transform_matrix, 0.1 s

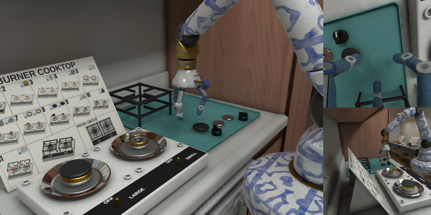R 497 -35 98, 0 0 -100, 71 70 0, 69, tips 0 -43 146, 37 21 147, -37 22 146. Base. Camera -45 715 472, 61 -71 -36, -76 -65 -2
matrix: -0.703 0.711 0.002 0.497 0.711 0.703 0.002 -0.035 0.000 0.003 -1.000 0.098; gripper: 0.069; thumb: 0.000 -0.043 0.146; index: 0.037 0.021 0.147; middle: -0.037 0.022 0.146
base: 0.000 0.000 0.000

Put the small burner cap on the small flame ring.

matrix: -0.715 0.699 0.003 0.493 0.699 0.715 -0.002 -0.088 -0.004 0.000 -1.000 0.089; gripper: 0.070; thumb: 0.000 -0.043 0.147; middle: -0.037 0.022 0.147
